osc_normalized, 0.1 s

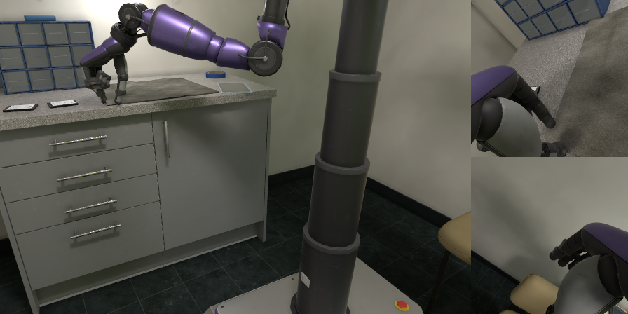R 658 82 1328, 0 0 -100, 100 0 0, 168, tips 26 -18 216, 37 182 218, 7 183 219, -22 184 213, -49 181 180. L -500 730 938, -2 1 -100, 74 -67 -2, 16, tips 27 -52 218, 27 -113 220, 11 -76 130, -17 -70 116, -37 -68 104. Camera -663 -636 1231, 43 82 -39, 89 -46 0

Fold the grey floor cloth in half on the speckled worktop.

[0.000, 0.000, 0.000, 0.000, 0.000, 0.000, -1.00, 0.000, 0.000, 0.000, 0.000, 0.000, 0.000, 0.000, 0.000, 0.000, 0.000, 0.000, 0.000, 0.000, 0.000, 0.000, 0.000, 0.000, 0.000, 0.000, 0.000, 0.000, 0.88, 0.000, -0.006, 0.000, 0.000, 0.012, 0.001, 0.000, 0.000, 0.000, 0.000, 0.000, 0.000, 0.000, 0.000, 0.000]
